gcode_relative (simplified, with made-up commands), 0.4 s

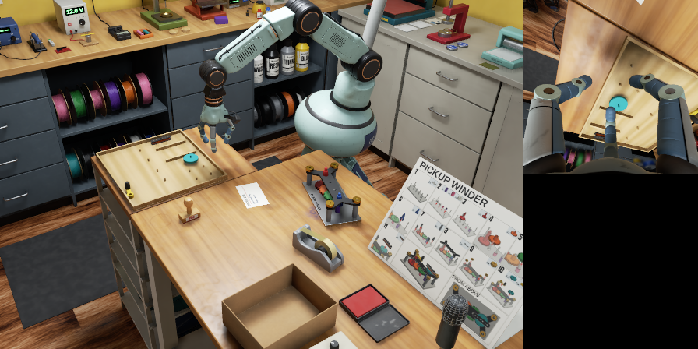R -348 -533 906, 0 -2 -100, -55 -83 1, 62, tips 0 -39 147, 34 19 147, -33 19 147. Base. Camera 533 -1814 1824, -40 73 -56, 88 48 1

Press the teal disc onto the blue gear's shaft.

G91 G1 X-42.8 Y-8.4 Z-7.8 A0.1 B0.1 C14.8 S63.3
M100 (thumb) 0.0 -1.2 0.0
M100 (index) 1.1 0.2 0.0
